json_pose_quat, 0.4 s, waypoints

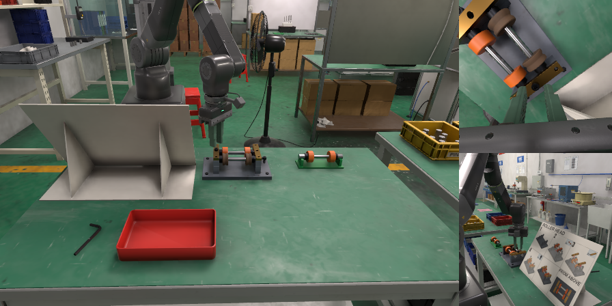R 492 226 106, 0 0 -100, 75 -66 0, 24. Base. Camera 1335 141 504, -88 13 -46, 14 99 2
{"arm": {"position": [0.492, 0.226, 0.106], "rotation": [0.002, -0.911, -0.413, -0.002], "gripper": 0.024}, "base": [0.000, 0.000, 0.000]}

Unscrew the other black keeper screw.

{"arm": {"position": [0.492, 0.226, 0.086], "rotation": [0.001, -0.913, -0.407, 0.001], "gripper": 0.020}}
